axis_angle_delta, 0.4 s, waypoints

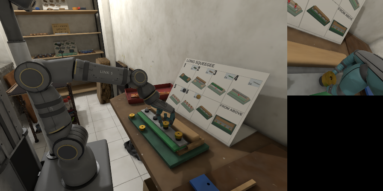R 422 -36 925, 0 -1 -100, 84 -54 1, 9, tips 6 24 103, 13 53 105, 6 38 53. Base. Camera 204 -505 1280, 24 88 -40, 96 -29 -5

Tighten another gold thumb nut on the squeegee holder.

position: 0.0 -0.1 0.0; rotation: -0.12 -0.02 0.99 1.3; gripper: 0.0; thumb: 1.5 2.3 -0.9; index: 0.4 -2.0 -0.8; middle: 0.0 0.0 0.0
base: 0.0 0.0 0.0
